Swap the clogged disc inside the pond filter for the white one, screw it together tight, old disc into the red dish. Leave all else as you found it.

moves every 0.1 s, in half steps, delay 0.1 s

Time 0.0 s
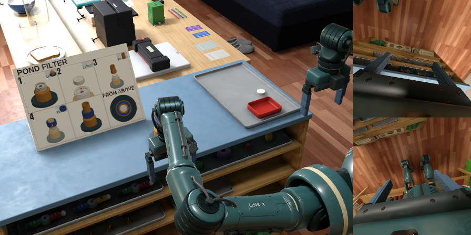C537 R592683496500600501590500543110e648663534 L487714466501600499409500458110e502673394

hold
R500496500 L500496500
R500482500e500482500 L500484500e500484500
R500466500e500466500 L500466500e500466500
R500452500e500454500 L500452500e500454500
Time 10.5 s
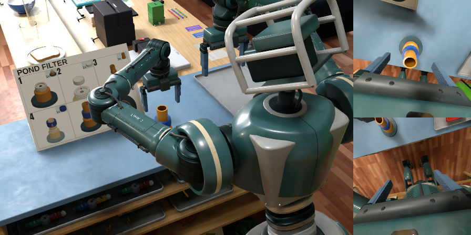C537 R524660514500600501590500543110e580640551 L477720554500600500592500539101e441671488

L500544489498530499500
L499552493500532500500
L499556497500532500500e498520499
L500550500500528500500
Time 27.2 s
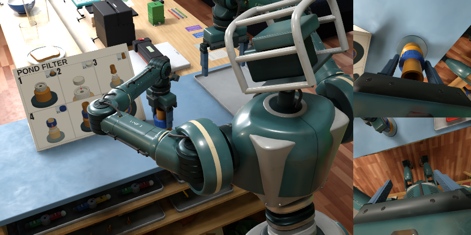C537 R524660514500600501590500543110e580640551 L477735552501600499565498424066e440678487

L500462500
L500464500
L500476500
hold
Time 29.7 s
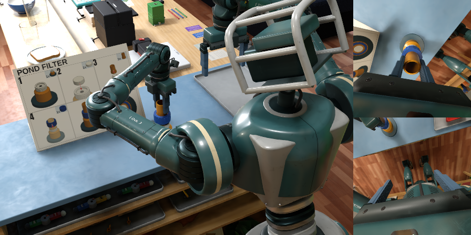C537 R524660514500600501590500543110e580640551 L477721552501600499565499424037e440672487

hold
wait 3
L495484496
R497502501500500500460 L487470490
R488514508500504500460e504498500 L460472472e475482466
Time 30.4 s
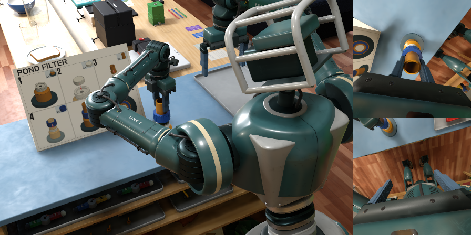C537 R524660515500600501590500543105e580640551 L475718551501600499565499424037e440671486

R475532518500506500460e509494499 L433484454
R457554534500512500460e510488498 L416492443
R442570545500516500460e502488494 L413496439
R437578551500518500468e486506498 L415498440
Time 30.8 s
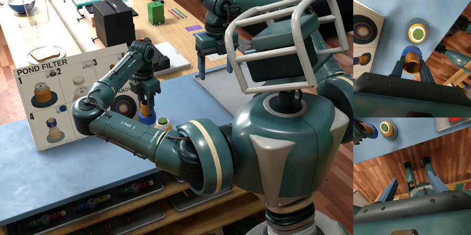C537 R516670521500600501594500535070e581638551 L460715541501600499565499424037e431670472

R436580553500518500500e471526503 L414498442
R434582553500518500500 L414496442
R434582553500518500500 L413496439
R435582551499518502500 L415496440
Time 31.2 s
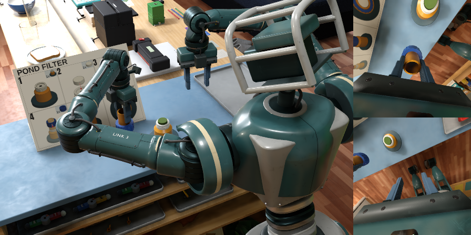C537 R502687532501600500597499523046e574645551 L442715528501600499565499424037e426671456

R435582551501518503500 L419498444
R434582553502518501500 L436498456
R432582552500518500500 L457498469
R435582551500518500500 L478498484
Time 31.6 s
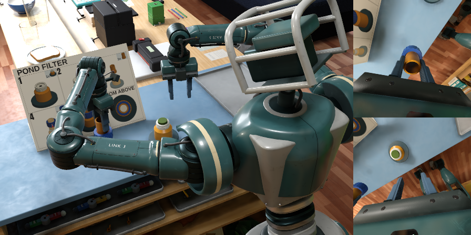C537 R488704543501600500599499510046e563655549 L428714519501600499565499424037e424672446

R438582550502516501500
R449582539501514503500
R462578527499510502500
R480566516500506500500
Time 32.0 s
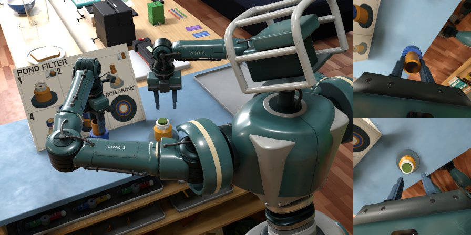C537 R478720552500600500600500500046e553666544 L427714518501600499565499424037e424672445

R491552505
R496530500
hold
R500500500
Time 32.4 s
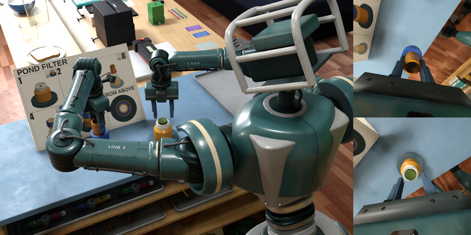C537 R476727552501600500600499499046e551670543 L427714518501600499565499424037e424672445

hold
hold
hold
R496512500
R493522501
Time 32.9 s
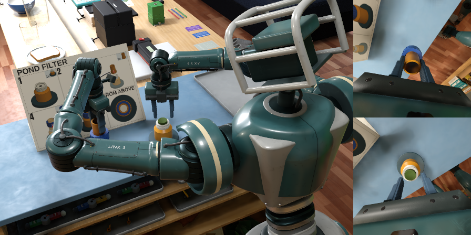C537 R477727552500600500600500499046e551670543 L427714518501600499565499424037e424672445

R494528500
R496524498
R500516500
hold
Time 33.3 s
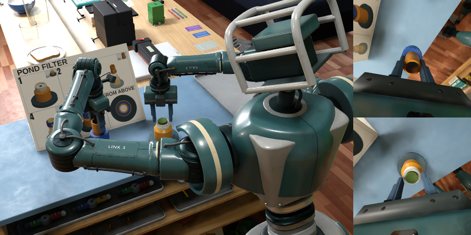C537 R475732552500600500600500499046e550673542 L427714518501600499565499424037e424672445

hold
R500500500500500500460
R500500500500500500460
R500500500500500500460
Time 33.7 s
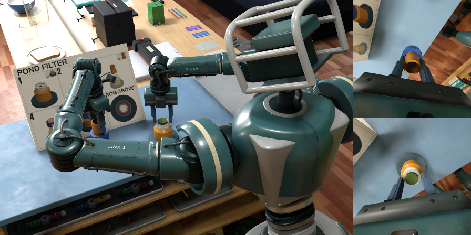C537 R476733553500600500600500499037e550673542 L427714518501600499565499424037e424672445

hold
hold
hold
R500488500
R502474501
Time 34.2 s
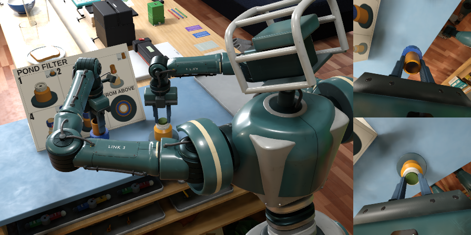C537 R476733553500600500600500499032e550673542 L427714518501600499565499424037e424672445

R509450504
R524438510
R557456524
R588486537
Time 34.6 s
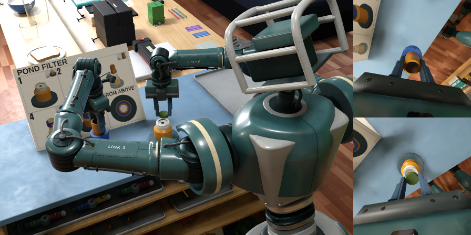C537 R479722554500600500600500499033e556666547 L427714518501600499565499424037e424672445

R604502546
R607504545
R607506545
R607508545500500500500
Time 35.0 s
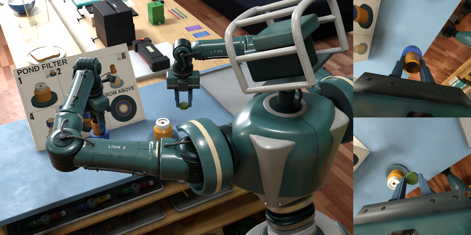C537 R500722563500600500600500499032e578665559 L427714518501600499565499424037e424672445

R607508545
R608506543
R608504543
R605504544
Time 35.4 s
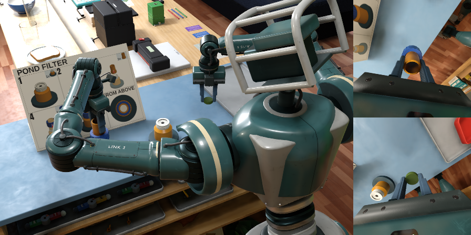C537 R522724572499600501600501499032e600665564 L427714518501600499565499424037e424672445

R605506544
R605506544
R606506543
R606504543
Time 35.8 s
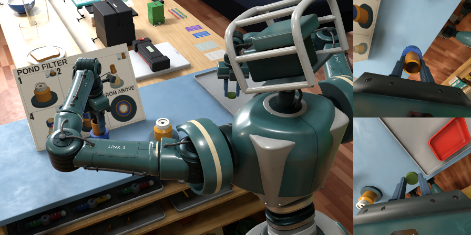C537 R544725582499600500600501499032e620667563 L427714518501600499565499424037e424672445

R605504544e578500479
R603508544
R596526541
R583546535
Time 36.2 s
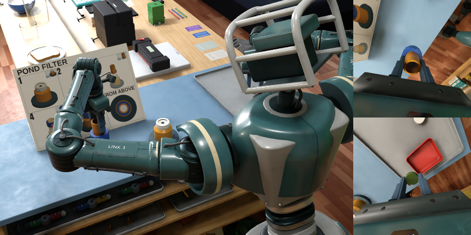C537 R566726591499600500600501499032e636669558 L427714518501600499565499424037e424672445

R552554522
R520548509
R504528502
R500510500
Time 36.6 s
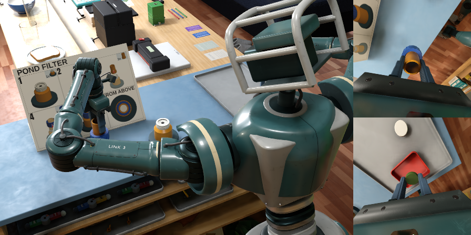C537 R575736595500600500600500499032e640673557 L427714518501600499565499424037e424672445

hold
hold
hold
R494516498
R489532495
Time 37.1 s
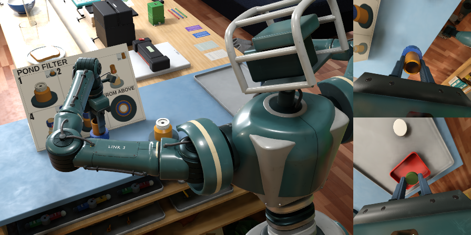C537 R575737595500600500600500499032e639673557 L427714518501600499565499424037e424672445

R491544496
R494544498
R499544497 L500500500
R501536498500500500515
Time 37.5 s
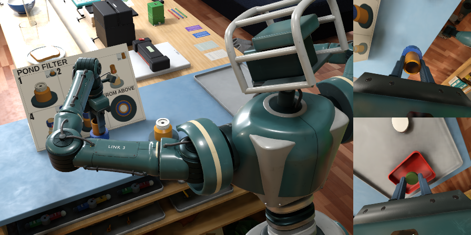C537 R573746594500600500600500499032e638677558 L427714518501600499565499424037e424672445

R500522500
hold
hold
hold
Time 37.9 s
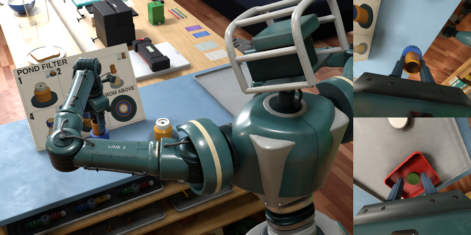C537 R573750594500600500600500499047e637678558 L427714518501600499565499424037e424672445

hold
R500478500
R500458504500500500504
R503442529
R506444557e482476507
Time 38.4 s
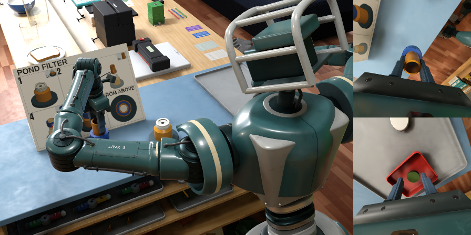C537 R573744595500600500600500499051e638675558 L427714518501600499565499424037e424672445

R507464586e463484515
R508488603e443496522
R510504609
R509512602
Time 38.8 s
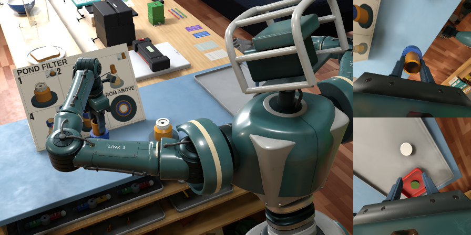C537 R575738613500600500600500499051e627674562 L427714518501600499565499424037e424673445

R508524569
R504534532
R502528510
hold
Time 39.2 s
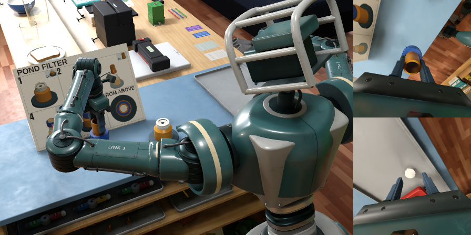C537 R576743625500600500600500499051e618678564 L427714518501600499565499424037e424673445

hold
hold
hold
R496510498
R492520494
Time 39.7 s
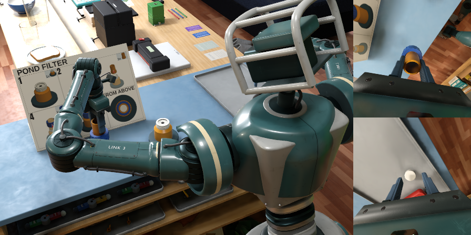C537 R576743625500600500600500499051e618678564 L427714518501600499565499424037e424673445

R490528493
R493526497
R496524498
R499520497
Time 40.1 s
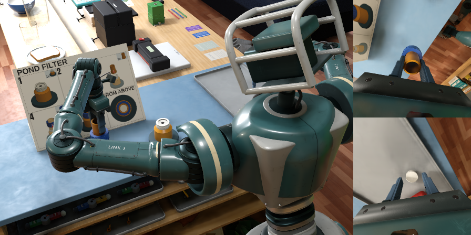C537 R575749625500600500600500499051e617681564 L427714518501600499565499424037e424673445

R500512500
hold
hold
R500500500500500500460
